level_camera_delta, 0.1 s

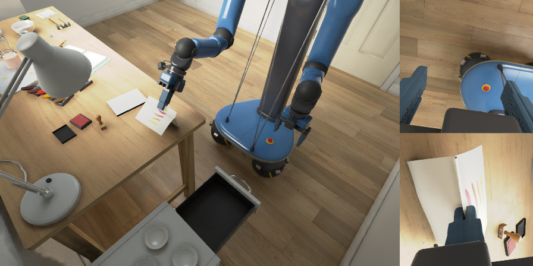R -141 601 629, -41 75 -52, -47 -66 -58, 2. L 349 707 575, 0 100 0, -70 0 71, 94. Camera 924, 0 77 64, 100 0 0

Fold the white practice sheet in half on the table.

R497495497486500511503 L500500500
